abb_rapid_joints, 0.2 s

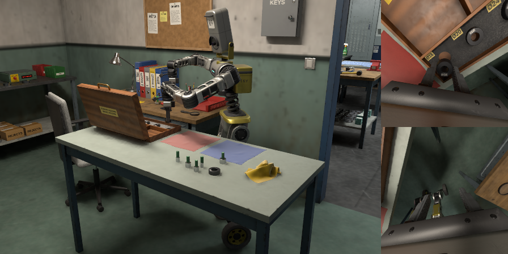R joints 104 73 -103 123 -87 88 -126, 358 -297 172, 1 1 -100, -9 -100 -1, 68. L joints 67 25 -76 101 70 -97 64, 416 68 88, 1 0 -100, -13 -99 -1, 37. Torso joints 466. Base. Camera 518 2114 680, -11 -95 -30, -99 12 -1
T_ROB_R: MoveAbsJ [103.5,73.4,-102.9,122.6,-86.7,87.5,-126.3], vmax, fine, tool0;
T_ROB_R: g_MoveTo 68.3;
T_ROB_L: MoveAbsJ [67.3,25.5,-76.1,100.9,70.1,-97.3,64.3], vmax, fine, tool0;
T_ROB_L: g_MoveTo 36.7;
Set_torso [466.0];
Set_base [0.0,0.0,0.0];

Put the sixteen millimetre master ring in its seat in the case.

T_ROB_L: MoveAbsJ [64.8,25.4,-77.7,99.3,67.4,-94.4,63.1], vmax, fine, tool0;
T_ROB_L: g_MoveTo 1.4;
